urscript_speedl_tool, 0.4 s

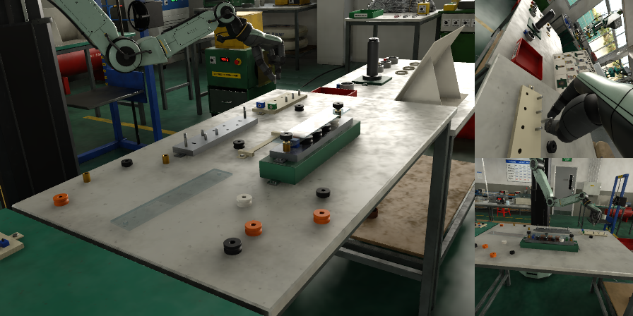R 105 336 1574, 26 93 -24, 87 -12 49, 0, tips 20 44 148, 23 65 150, 8 54 76, -14 52 67. Base. Camera 435, -2 37 93, 100 6 0

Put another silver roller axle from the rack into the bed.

speedl(in_tool([-0.093, -0.184, 0.013, 0.00, 0.00, 0.00]), a=5)
rq_move(255)
set_thumb([0.000, 0.000, 0.000])
set_index([0.000, 0.000, 0.000])
set_middle([0.000, 0.000, 0.000])
set_ring([0.000, 0.000, 0.000])
set_base([0.000, 0.000, 0.000])
